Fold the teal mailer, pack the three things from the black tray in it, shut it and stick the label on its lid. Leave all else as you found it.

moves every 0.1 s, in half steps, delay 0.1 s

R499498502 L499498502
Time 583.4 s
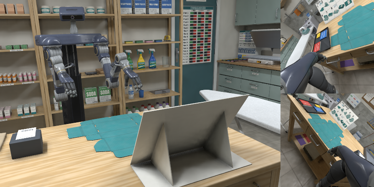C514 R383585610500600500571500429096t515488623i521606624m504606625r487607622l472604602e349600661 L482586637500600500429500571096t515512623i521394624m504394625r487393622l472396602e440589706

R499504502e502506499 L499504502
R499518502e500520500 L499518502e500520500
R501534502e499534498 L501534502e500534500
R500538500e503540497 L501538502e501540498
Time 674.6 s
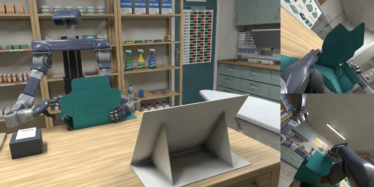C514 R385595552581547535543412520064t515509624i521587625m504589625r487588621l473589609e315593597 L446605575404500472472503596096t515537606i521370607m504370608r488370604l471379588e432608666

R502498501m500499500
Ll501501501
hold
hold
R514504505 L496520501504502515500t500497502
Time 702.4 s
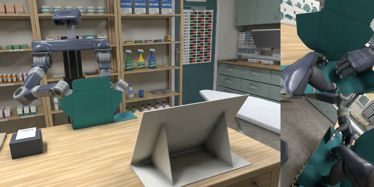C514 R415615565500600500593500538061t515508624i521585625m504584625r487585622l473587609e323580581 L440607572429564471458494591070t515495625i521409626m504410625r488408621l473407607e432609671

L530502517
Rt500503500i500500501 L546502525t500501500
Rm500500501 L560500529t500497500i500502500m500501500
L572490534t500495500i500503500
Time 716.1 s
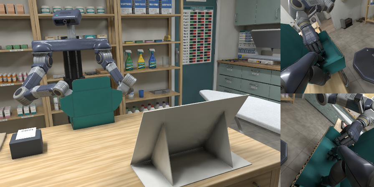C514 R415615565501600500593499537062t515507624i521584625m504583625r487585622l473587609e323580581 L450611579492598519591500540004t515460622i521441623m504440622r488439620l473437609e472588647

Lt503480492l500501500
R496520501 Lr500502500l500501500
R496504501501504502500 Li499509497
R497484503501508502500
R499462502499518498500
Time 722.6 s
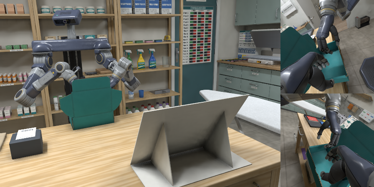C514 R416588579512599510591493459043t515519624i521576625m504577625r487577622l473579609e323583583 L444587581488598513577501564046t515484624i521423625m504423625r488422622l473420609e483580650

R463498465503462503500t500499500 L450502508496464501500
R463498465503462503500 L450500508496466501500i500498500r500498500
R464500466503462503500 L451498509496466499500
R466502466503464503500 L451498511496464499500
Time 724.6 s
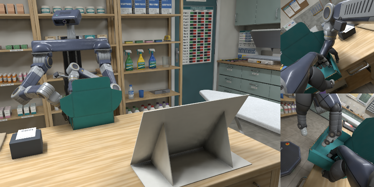C514 R398611556492598519591499541023t515527624i521565625m504566625r487565622l473567609e321578579 L394593575493598481460514591050t515486624i521421625m504421625r488420621l473418609e450589631

Rt500503500i500496500m500495500r500494500l500495500 L489522497500500500500e499502502
Rt500503500i500496500m500495500r500494500l500495500 L498522501e507504509
Rt500503500i500496500m500495500r500494500l500495500 L501520502e507508510
Rt500503500i500496500m500495500r500494500l500495500 L501518504
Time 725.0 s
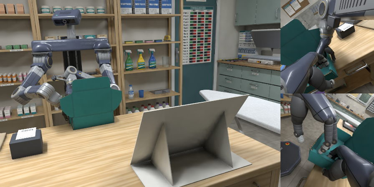C514 R398612556492598519591500541015t515531624i521561625m504560625r487558622l473561609e321578580 L391598574493598482460514590050t515486624i521421625m504421625r488420621l473418609e448590632

Rt500503500i500496500m500495500r500499499l500495500 L501518504
Rt500504500i500495500m500495500l500495500 L501524502
Rt499504500i500495500m500495500l500496500 L501530502
Rt500499500m500500499 L501536502
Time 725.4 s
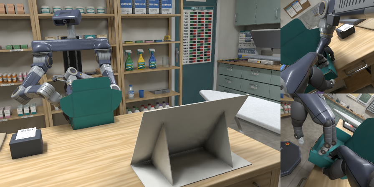C514 R398611557492598518591500541007t515534624i521556626m504556626r487556621l473555609e321578580 L391599574493597478460517590050t515486624i521420625m504421625r488420621l473418609e449591633

Rt501511497i500495498m500496498r500499500l500498500 Li500500501
Rt503523491i499490495m500494496r501498499 L500534500
Rt504531486i499486493m501491496r501497499l501498499
Rl501497499 Li500500502
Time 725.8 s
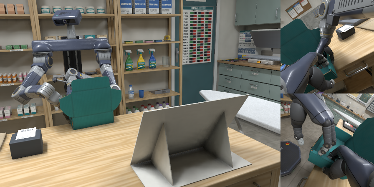C514 R398612557492598518591500541004t515536624i521555625m504555625r488555621l472554610e321578580 L391599574493597476460519589050t515486624i521421624m504421625r488420621l473418609e449592634

Ri499485493m501490496
Rl501498499
hold
R501500498l501498499
hold
Li500499502
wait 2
L502514501
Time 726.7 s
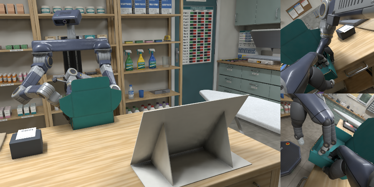C514 R398611557492598518591500541004t515536624i520554625m504554626r488555621l472553609e322578579 L391599574493597476460520589050t515486624i521421626m504421625r488420621l473418609e449592634

L503494503
L505472503
R502498499 L511450509i500501499
R507498504 L537442523506500498500e516476481
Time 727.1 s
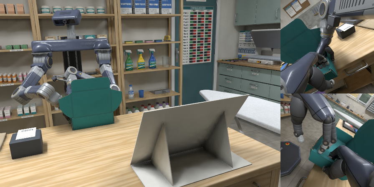C514 R398612556492598519591499541003t516536624i520555625m504554626r488555621l473553609e322578579 L392597574493598481460515590050t515486624i521420627m504421625r488420621l473418609e448590632

R516500504 L571448530509498493500e535480492
R534500501 L588462532508498492500i500500499e573460494
R551500498501502502500 L592480533508498492500e608438499
R572500497 L598494533508498492500e604454523
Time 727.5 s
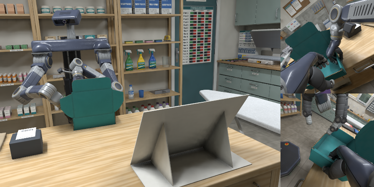C514 R402611556492598519591499541003t516536624i520555625m504554626r488554621l473552609e324577578 L405586580497599485459513591050t515486624i521421626m504421625r488420621l473418609e456584629

R585500499500502500500 L601500534508498492500t500504500i500496500m500496500r500496500l500496500e580486550
R587502501t502528487i500483493 L599498535508498492500t500513500i500487500m500487500r500487500l500488499e565502563
R585502499498502499500 L597498535508498492500t500520500i500480500m500480500r500484500l499482496e556504568
R580502503 L596500532510498491500t501523498i500480499m500476499r500476499l499480492e553504571
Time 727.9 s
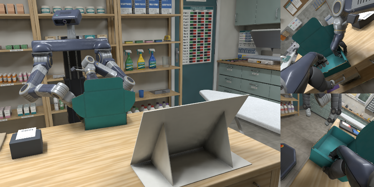C514 R419612555492598520592500540003t516536624i520555625m504554625r488554620l473552608e338572575 L427585587503600491459510590058t515490624i521416625m504416625r488416622l473413609e475579638

R574504504498502501500 L596502525510498491500t501524494i500475493m500476495r500479496l500483490e546504575
R563506501 L598504518508498492500t503521491i500482491m500479491r500479492l500483488e541502580
R552506500 L601506512506498492500t500517491e537500581
R535506499t501528487r500499500 L602508509508498490500i500491494m501491494r500490494e530498577
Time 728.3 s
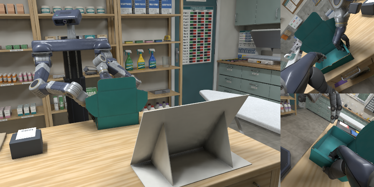C514 R435612555492598519592500539003t516536624i520555625m504554625r488554620l473552608e353566575 L448585593509600497458506591096t516518620i521388620m503387621r488389618l473392599e486580655

R520504499500502500500t500521492i500488495m500493497 L602510507508498490500i500493496r500493496e522496571
R508502498t500507498i500496499m500498499 L601510503508498492500l499496497e517494562
R500500500t500499500i500501500m500501500r500501500l500501500 L596508501508498492500e513492548
R496494499t500498500i500502500m500502500r500503500l500502500 L581506498506498490500l499496496e511490532
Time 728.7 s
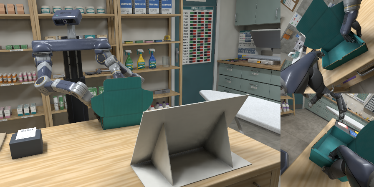C514 R441612555492598519592500538004t516536624i520555625m504554626r488553621l473552608e359563575 L471588595516599504457503590096t516528614i521379614m504378615r488378612l472386595e491579671

R494486500t500498500i500503500m500503500r500504500l500504500 L560506500506498492500l499497497e510490520
R494466502t500497500i500504500m500504500r500505500l500505500 L531504500
R497446503t499488500i500513500m500512500r500512501l499515501 Ll500499499
R497430503t499482500i500516500m500517500r500516501l499521501 L497498503499500498500
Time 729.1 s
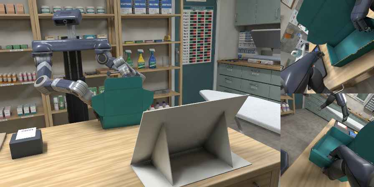C514 R441608555492598519592500538011t516533624i520559625m504557626r488557621l473555608e359562575 L486589595520598508456501590096t515528614i521378614m504378615r488377611l471381591e493577676

R494418502501502498500t499499500i501503500m500504500r500504501l500508500
R478418504507512494500t500497500i501505500m500506500r500507500l500509500e468484482
R460426505514522492500t500494500i501508500m500509500r500510500l500510500
R434448510518526489500r500510500
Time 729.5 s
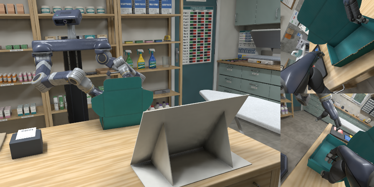C514 R440592555495598521594497535029t515524624i521569626m504568626r488568622l473570609e355558572 L486589595521597508456502590096t515528614i521378614m504378615r488377611l471381591e493577677

R416466517519528486500r500508500
R404474520519528486500
R401476519520528488500e400554530
R399476518520528488500e406550536
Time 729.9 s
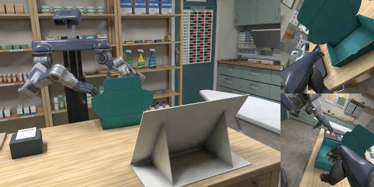C514 R424582558510594533598485513050t515514624i521579626m504579626r488579622l472581610e334569573 L485589595521597508456502590096t515528614i521378614m504378615r488377611l471381591e493577677

R398476516518526489500e415550546
R396482508518526489500e428546553
R396488498520528488500e437542557
R395494488520528488500e446538559
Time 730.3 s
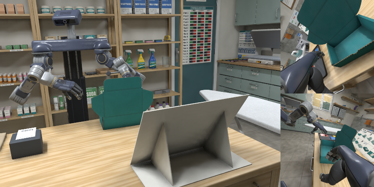C514 R402577561526587541597476489050t515514624i521579626m504579626r488580622l472581610e314580583 L485589595521597508456502590096t515528614i521378614m504378615r488377611l471381591e493577677

R395498479518526489500e455532556
R397500479518526489500e463526554
R397502479520526488500e468524550
R399502478518526489500e473518545
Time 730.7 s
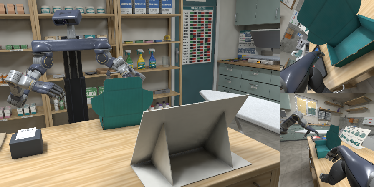C514 R380576557543578545589471466050t515514624i521579626m504579626r488580622l472581610e304588596 L485589595521597508456502590096t515528614i521378614m504378615r488377611l471381591e493577677

R399500478518528489500e476514542
R399498480518528489500e479510537
R400500482518528489500e480506533
R402502484518526489500
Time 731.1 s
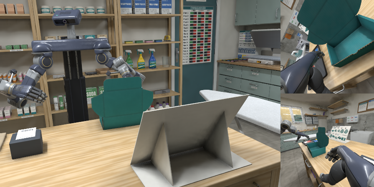C514 R358576552560567544576469443050t515514624i521579626m504579626r488580622l472581610e298592606 L485589595521597508456502590096t515528614i521378614m504378615r488377611l471381591e493577677

R405502485518526489500
R407500486518528489500
R413498487516526489500
R446496492509514493500
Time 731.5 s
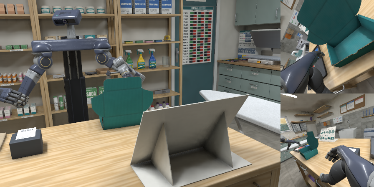C514 R338576548574555538560472425050t515514624i521579626m504579626r488580622l472581610e295593613 L485589595521597508456502590096t515528614i521378614m504378615r488377611l471381591e493577677

R481496499502504499500
hold
hold
hold
